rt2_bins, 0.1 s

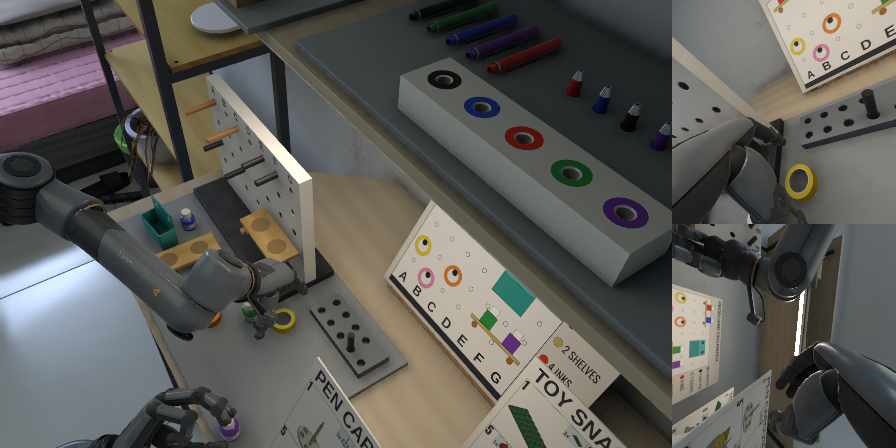R 488 -360 179, 79 -61 -1, 40 50 77, 27, tips 17 25 123, 26 69 125, 6 68 125, -13 40 67. L 658 -128 52, 2 1 -100, -85 -52 -2, 69, tips 17 11 122, 29 -105 124, 6 -44 75, -13 -40 66. Camera 476 -727 921, 30 62 -73, 90 -44 0

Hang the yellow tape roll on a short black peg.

0 128 128 128 128 128 128 184 128 128 128 128 128 128 128 128 128 128 128 128 129 128 123 128 128 128 126 128 125 128 128 131 128 128 128 128 128 128 128
